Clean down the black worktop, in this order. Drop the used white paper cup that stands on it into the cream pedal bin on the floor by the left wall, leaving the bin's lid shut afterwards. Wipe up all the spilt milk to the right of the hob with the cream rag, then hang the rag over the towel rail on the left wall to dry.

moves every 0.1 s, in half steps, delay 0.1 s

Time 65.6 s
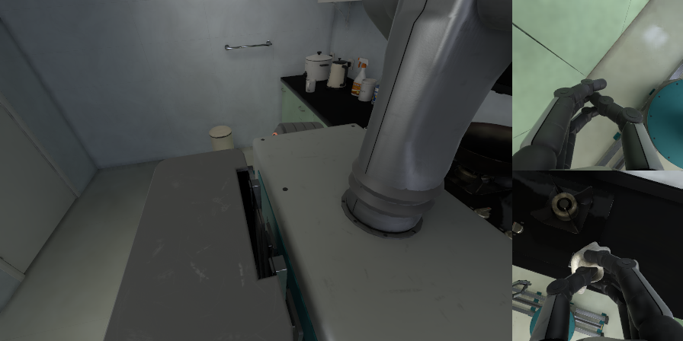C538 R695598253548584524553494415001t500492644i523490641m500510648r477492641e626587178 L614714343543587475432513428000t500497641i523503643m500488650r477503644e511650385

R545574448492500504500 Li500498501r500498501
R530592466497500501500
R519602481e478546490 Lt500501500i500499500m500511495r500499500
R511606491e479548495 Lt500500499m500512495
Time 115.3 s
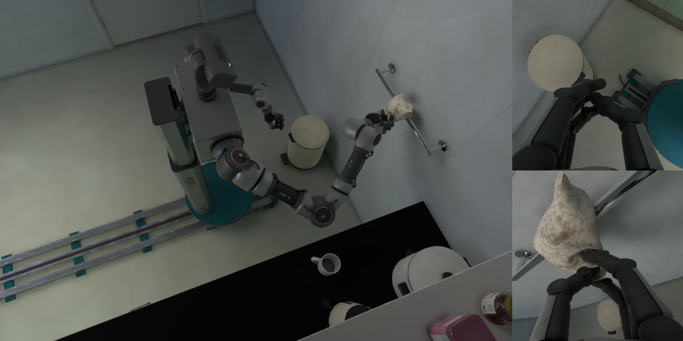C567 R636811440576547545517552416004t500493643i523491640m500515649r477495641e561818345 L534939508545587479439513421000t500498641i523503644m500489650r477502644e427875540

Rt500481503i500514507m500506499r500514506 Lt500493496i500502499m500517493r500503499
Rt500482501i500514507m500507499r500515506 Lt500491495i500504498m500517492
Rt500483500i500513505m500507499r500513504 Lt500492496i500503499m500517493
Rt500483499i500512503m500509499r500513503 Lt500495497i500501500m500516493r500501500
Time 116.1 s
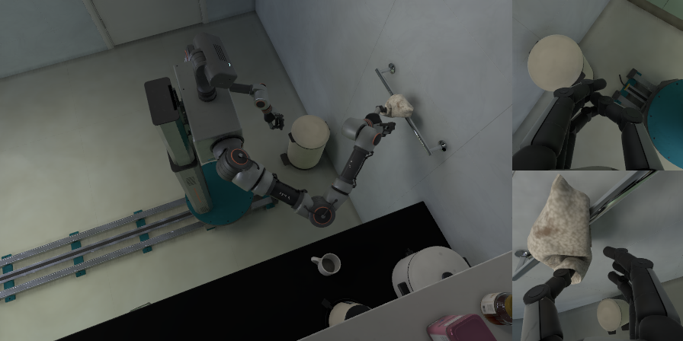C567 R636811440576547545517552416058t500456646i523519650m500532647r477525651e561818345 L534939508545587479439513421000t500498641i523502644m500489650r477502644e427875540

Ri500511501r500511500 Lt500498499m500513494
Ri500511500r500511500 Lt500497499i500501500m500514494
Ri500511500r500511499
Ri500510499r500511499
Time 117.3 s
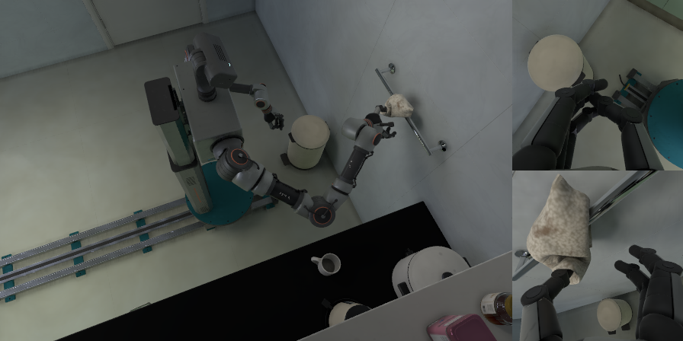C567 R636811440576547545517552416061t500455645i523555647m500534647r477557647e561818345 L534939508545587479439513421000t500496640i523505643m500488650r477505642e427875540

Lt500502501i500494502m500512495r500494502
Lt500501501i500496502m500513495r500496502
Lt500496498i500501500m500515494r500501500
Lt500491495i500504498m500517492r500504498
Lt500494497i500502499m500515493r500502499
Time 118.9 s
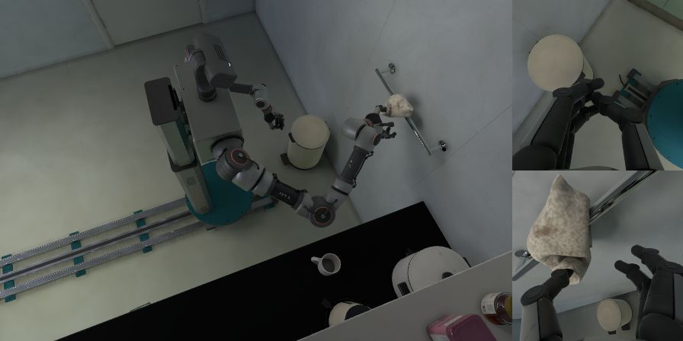C567 R636811440576547545517552416061t500455645i523557647m500534647r477557647e561818345 L534939508545587479439513421000t500498641i523500645m500489650r477500644e427875540

Lt500493496i500504498m500515493r500504498
Lt500492496i500504498m500516493r500504498
Lt500489494i500505498m500518492r500506498
Lt500492496i500502499m500517492r500503499
Lt500497499i500499501m500514494r500499501
Lt500501501i500496502m500513495r500496502
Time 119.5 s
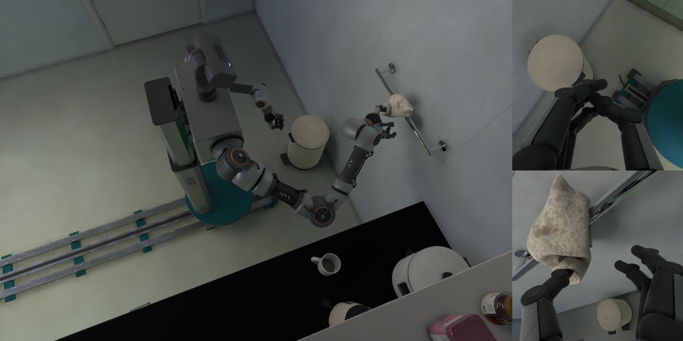C567 R636811440576547545517552416061t500455645i523557647m500534647r477557647e561818345 L534939508545587479439513421000t500496640i523505643m500488650r477505642e427875540

Lt500501501i500496502r500495502
Lt500502501i500496501m500511495
Lt500499500i500499501m500513495r500499501
Lt500495497i500502499m500515493r500502499
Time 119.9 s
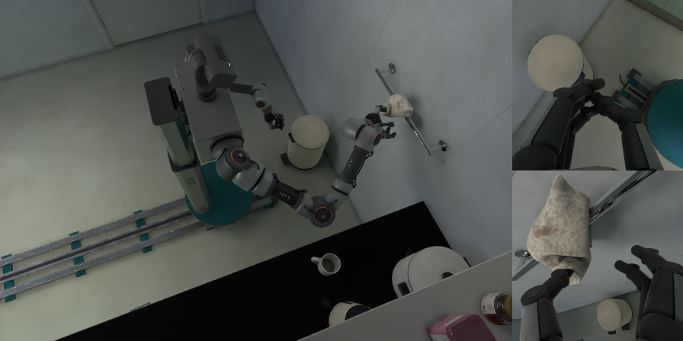C567 R636811440576547545517552416061t500455645i523557647m500534647r477557647e561818345 L534939508545587479439513421000t500498641i523501644m500489650r477501644e427875540

Lt500494497r500503499
Lt500497498i500501499m500513494r500501499
Lt500495498i500501500m500515494r500501500
Lt500495497i500501499m500515493r500501499
Lt500493497i500502499m500516493r500502499
Lt500496498i500501500m500515494r500501500
Lt500494497i500501500m500516493r500501500
Lt500498499i500498501m500514494r500498501
Lt500501501i500497501m500512495r500497501
hold
Lt500497499i500500499m500514494r500499500
Lt500495497i500502499m500515493r500502499
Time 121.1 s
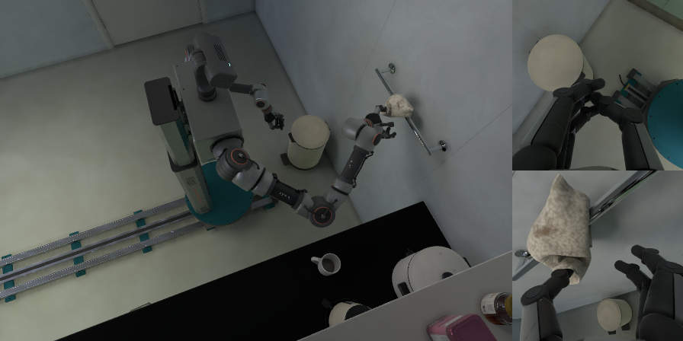C567 R636811440576547545517552416061t500455645i523557647m500534647r477557647e561818345 L534939508545587479439513421000t500497640i523503643m500489649r477503643e427875540

Lt500493497m500516493
Lt500493496i500502499r500503499
hold
Lt500496498i500500501m500515493r500499500
Li500499501m500515494
Lt500497499
R496500498 Lt500498499i500499500m500514494r500499501
R482502495 Lt500507502i500491502m500506496r500491503
R469504490 Lt500522504i500478503m500492497r500480503
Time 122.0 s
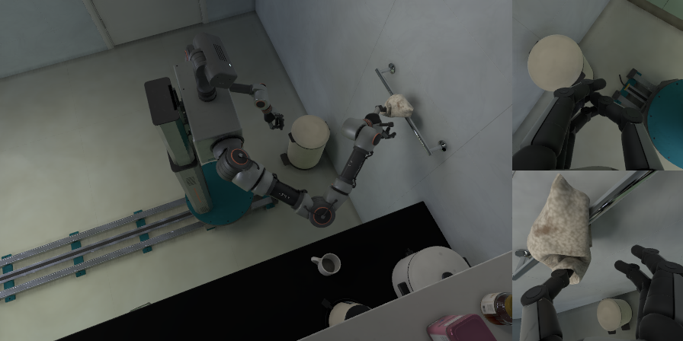C567 R635811440576547545517552416061t500455645i523557647m500534647r477557647e561819345 L534939508545587479439513421000t500498641i523502644m500488650r477502644e427875540

R464504487 Lt500526504i500473503m500488498r500476502
R464502487 Lt500525503i500478501m500488498r500481501
R463500489 Lt500518501i500487500m500488499r500485500
R459500492496496500500
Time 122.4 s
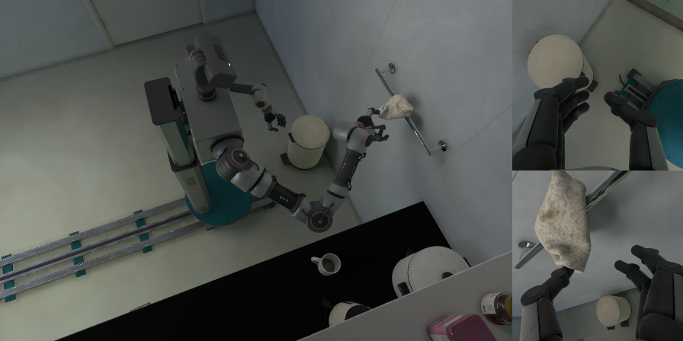C567 R627812438576547545517552416062t500455645i523557647m500534647r477557647e558819340 L534939508545587479439513421026t500522645i523476647m500478647r477479646e427875540

R447496490485488499500 Li500497500m500495500r500495500
R433490489478482499500
R424486489475480500500
R423486491473478499500
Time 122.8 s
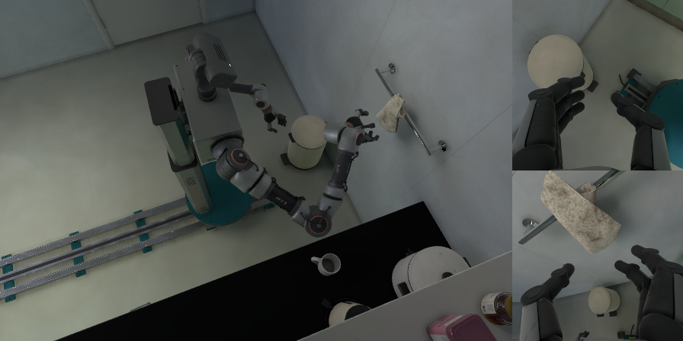C567 R614811435572552546526541413062t500455645i523557647m500534647r477557647e556816335 L534939508545587479439513421039t500529645i523472647m500472646r477472646e427875540

R438490492477482501500
R457492495484488500500
R479496498491492500500
R494498499
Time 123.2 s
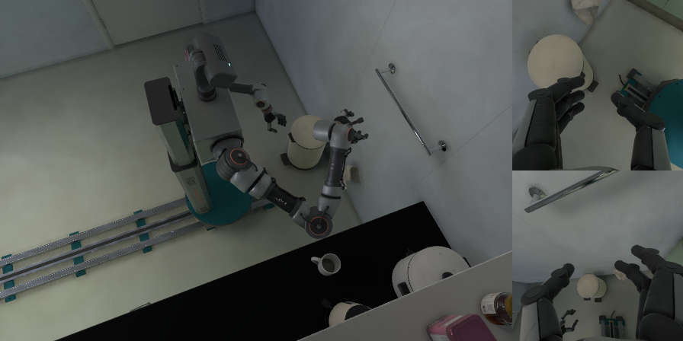C567 R601809434567558546536528411062t500455645i523557647m500534647r477557647e556811333 L533939508545587479439513421040t500530645i523472647m500472646r477472646e427875540

hold
hold
hold
hold
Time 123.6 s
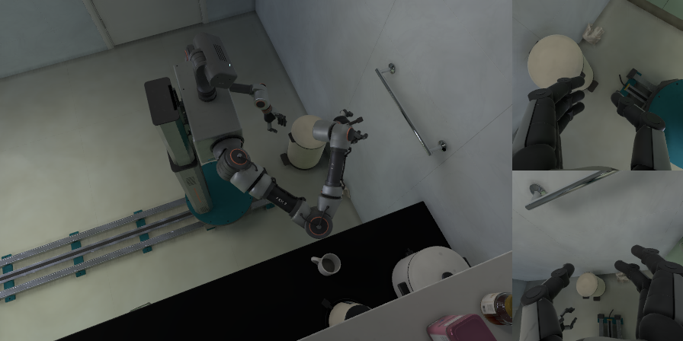C567 R601809434567559546537527411062t500455645i523557647m500534647r477557647e557811332 L534939508545587479439513421040t500530645i523472647m500472646r477472646e427875540

hold
hold
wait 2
B503500507
B508501521
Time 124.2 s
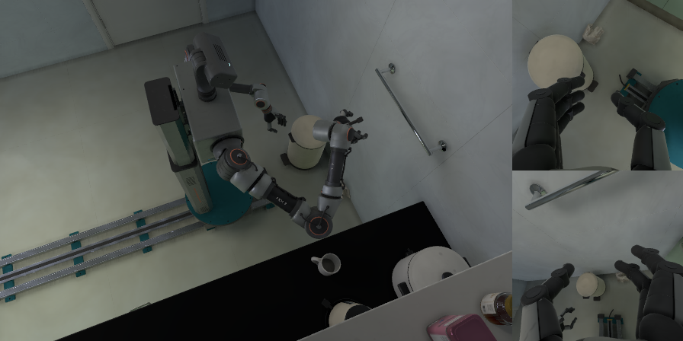C567 R601809434567559546537527411062t500455645i523557647m500534647r477557647e557811332 L534939508545587479439513421040t500530645i523472647m500472646r477472646e427875540

B515501537
B521500551
B525500561
B526498565
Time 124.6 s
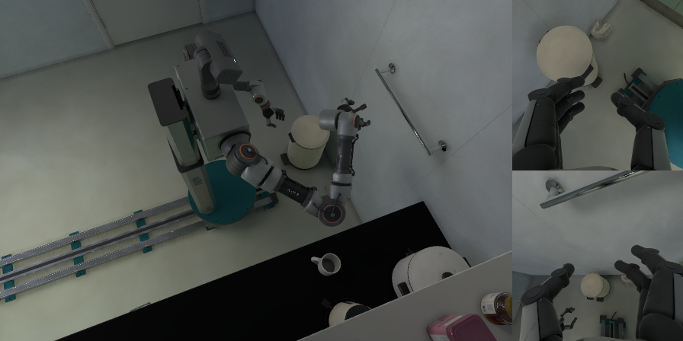C567 R606808453562558553546528416062t500455645i523557647m500534647r477557647e573811347 L531939519547587484448513415040t500530645i523472647m500472646r477472646e422875539

B526497564
B524497559
B519496549
B513497536
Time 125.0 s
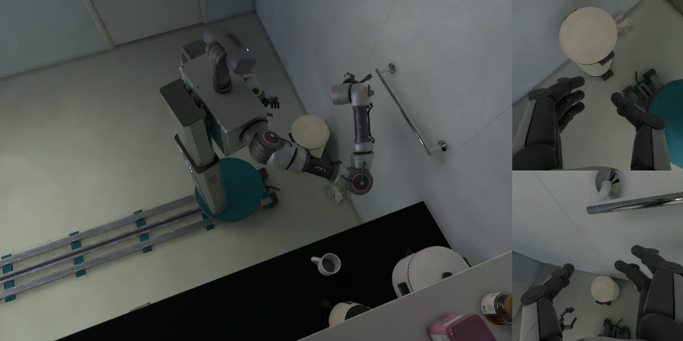C567 R612809488550559564562527426062t500455645i523557647m500534647r477557647e599811377 L525939538549587493466513407040t500530645i523472647m500472646r477472646e414875536

B507498519
hold
hold
hold
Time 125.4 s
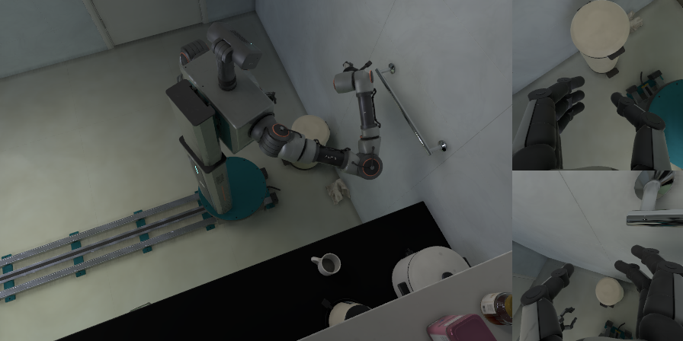C567 R612809499545559567567527431062t500455645i523557647m500534647r477557647e607811388 L522939544550587497472513405040t500530645i523472647m500472646r477472646e411875534

hold
hold
hold
hold
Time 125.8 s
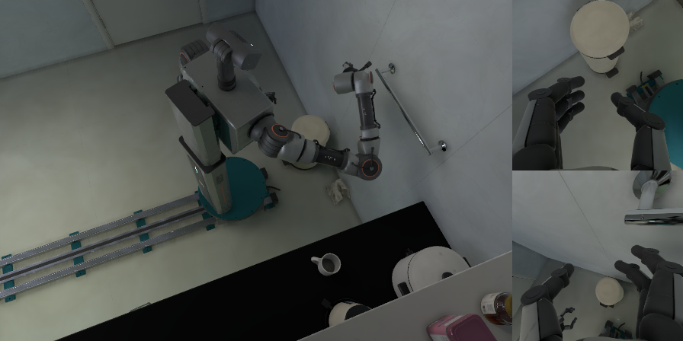C567 R612809499546559567567527431062t500455645i523557647m500534647r477557647e607811388 L522939544550587497472513405040t500530645i523472647m500472646r477472646e411875534

hold
R500504500 L500504500
R500510500e500510500 L500510500e500510500
R500516500e502516501 L500516500e500518500
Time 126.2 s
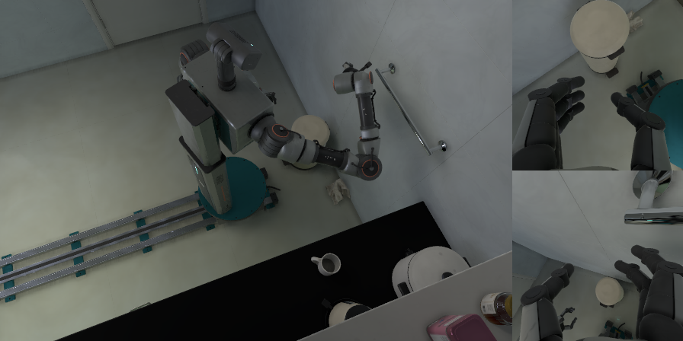C567 R612809499545559567567527431062t500455645i523557647m500534647r477557647e607811388 L522940544550587497472513405040t500530645i523472647m500472646r477472646e411875534

R500520500e502522501 L500520500e500524500
R500526500e500528500 L500526500e500528500
R500534500e500536500 L500534500e500534500
R500540500e500540500 L500540500e500538500
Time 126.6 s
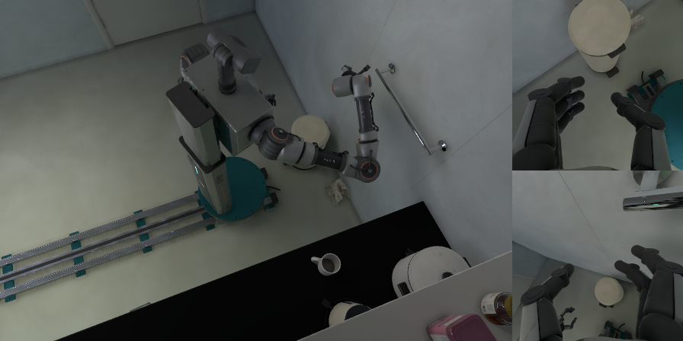C567 R612816499545559567567527431062t500455645i523557647m500534647r477557647e607818388 L522946544550587497472513405040t500530645i523472647m500472646r477472646e411883534

R500546500e498542499 L500546500e500540500
R500550500e499544497 L500550500e502540501
R500546500e499542497 L500546500e500540500
R500542500e500540500 L500542500e500540500
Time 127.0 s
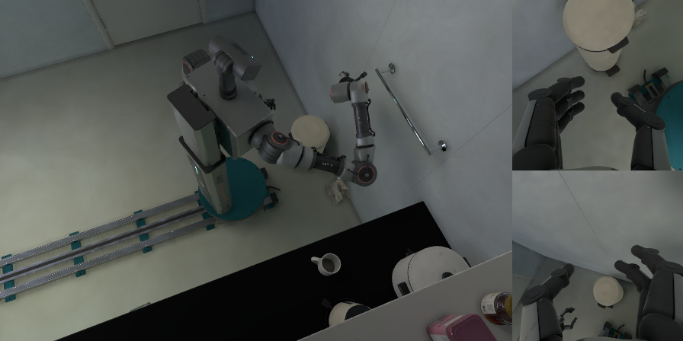C567 R612825499545559567567527431062t500455645i523557647m500534647r477557647e607825388 L522956544550587497472513405040t500530645i523472647m500472646r477472646e411889534

R500538500e500540500 L500538500e500540500
R500538500e500540500 L500538500e500540500
R500540500e500538500 L500540500e500540500
R500540500e500540500 L500540500e500540500
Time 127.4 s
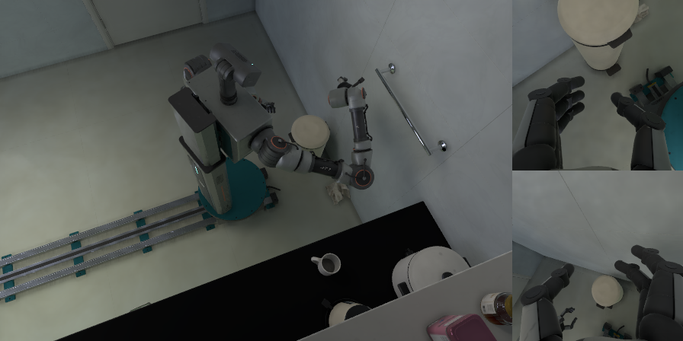C567 R612834499545559567567527431062t500455645i523557647m500534647r477557647e607834388 L522965544550587497472513405040t500530645i523472647m500472646r477472646e411898534

R500538500e500540500 L500538500e500540500
R500540500e500540500 L500538500e500540500
R500538500e500538500 L500538500e500540500
R500540500e500540500 L500540500e500540500
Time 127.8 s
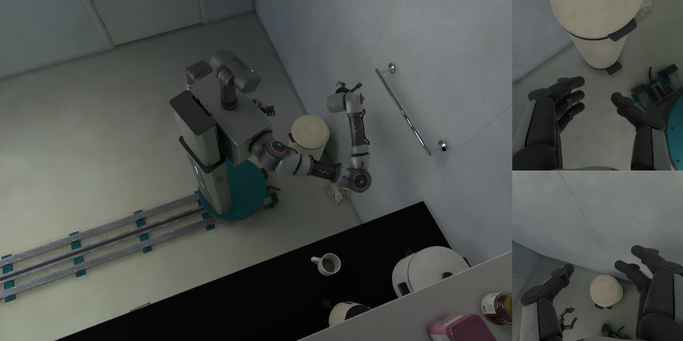C567 R612843499545559567567527431062t500455645i523557647m500534647r477557647e607843388 L522974544550587497472513405040t500530645i523472647m500472646r477472646e411907534

R500540500e500540500 L500540500e500540500
R500538500e500540500 L500538500e500540500
R500540500e500540500 L500542500e500540500
R500542500e500540500 L500542500e500540500
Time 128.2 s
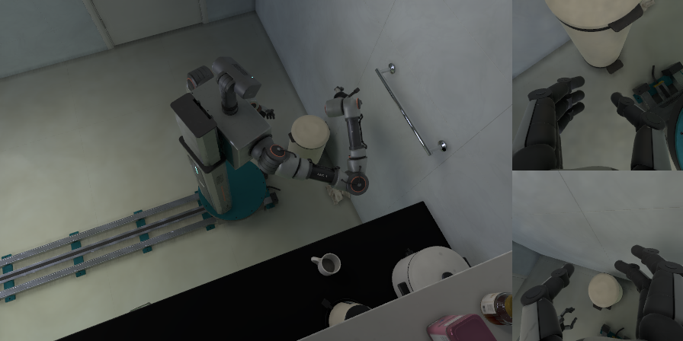C567 R612852499545559567567527431062t500455645i523557647m500534647r477557647e607852388 L522983544550587497472513405040t500530645i523472647m500472646r477472646e411916534

R500540500e500540500 L500538500e500540500
R500538500e500540500 L500538500e500540500
R500538500e500540500 L500538500e500540500
R500542500e500540500 L500542500e500540500
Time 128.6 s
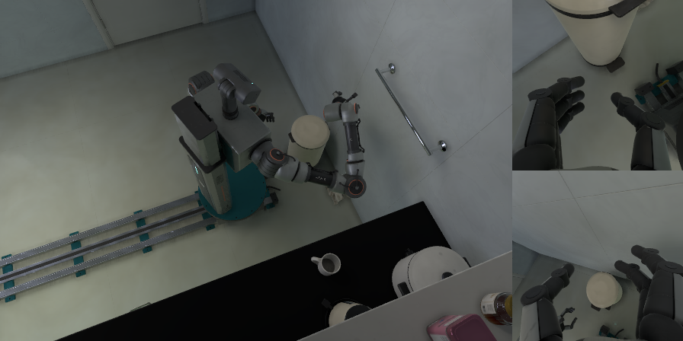C567 R612862499545559567567527431062t500455645i523557647m500534647r477557647e607864388 L522993544550587497472513405040t500530645i523472647m500472646r477472646e411928534

R500540500e500540500 L500542500e500540500
R500538500e500540500 L500538500e500540500
R500540500e500540500 L500540500e500540500
R500540500e500540500 L500540500e500540500
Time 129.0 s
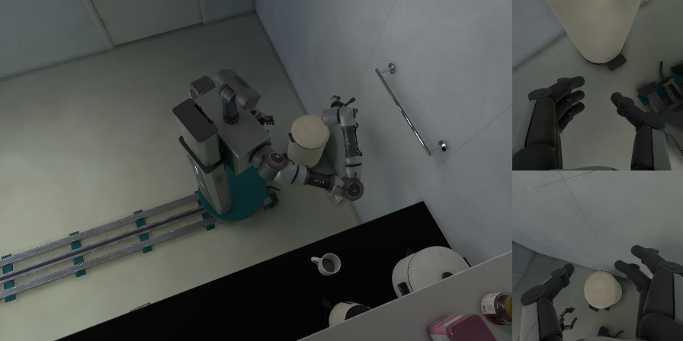C567 R612871499545559567567527431062t500455645i523557647m500534647r477557647e607873388 L522999544550587497472513405040t500530645i523472647m500472646r477472646e411937534

R500542500e500540500 L500540500e500540500
R500540500e500540500 L500538500e500540500
R500540500e500540500 L500540500e500540500
R500540500e500540500 L500540500e500540500
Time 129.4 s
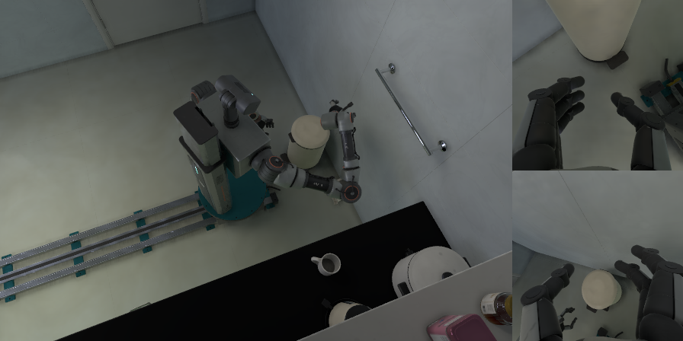C567 R612879499545559567567527431062t500455645i523557647m500534647r477557647e607879388 L522999544550587497472513405040t500530645i523472647m500472646r477472646e411943534

R500540500e500540500 L500540500e500540500
R500538500e500540500 L500540500e500540500
R500540500e500540500 L500540500e500540500
R500538500e500538500 L500538500e500540500
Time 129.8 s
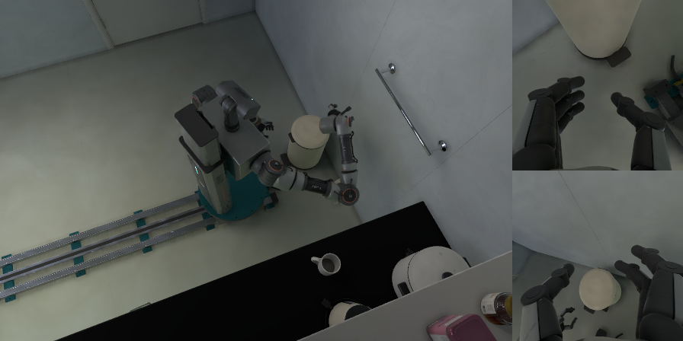C567 R612888499545559567567527431062t500455645i523557647m500534647r477557647e607888388 L522999544550587497472513405040t500530645i523472647m500472646r477472646e411952534

R500540500e500540500 L500540500e500540500
R500540500e500540500 L500540500e500540500
R500540500e500540500 L500540500e500540500
R500540500e500540500 L500540500e500540500
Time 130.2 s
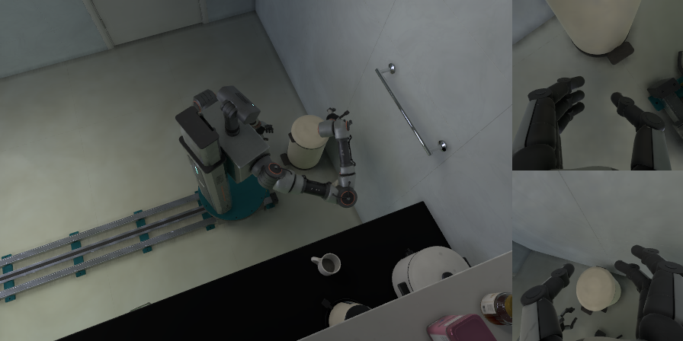C567 R612897499545559567567527431062t500455645i523557647m500534647r477557647e607897388 L522999544550587497472513405040t500530645i523472647m500472646r477472646e411961534

R500538500e500540500 L500538500e500540500
R500534500e502538501 L500534500e500540500
R500530500e503536504 L500530500e497540501
R500524500e501528503 L500524500e499532502
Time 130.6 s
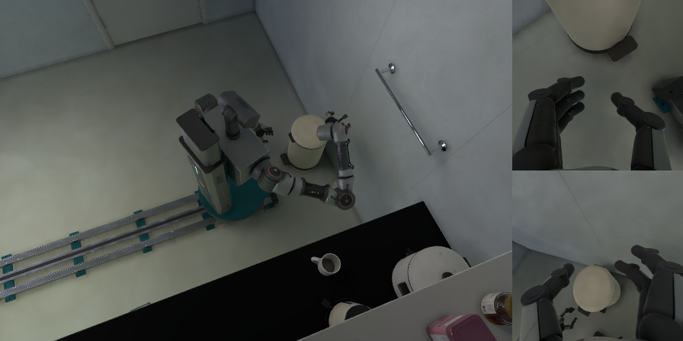C567 R612905499545559567567527431062t500455645i523557647m500534647r477557647e607906388 L522999544550587497472513405040t500530645i523472647m500472646r477472646e411970534

R500516500e502518501 L500518500e500520500
R500510500e500510500 L500510500e500508500
hold
hold
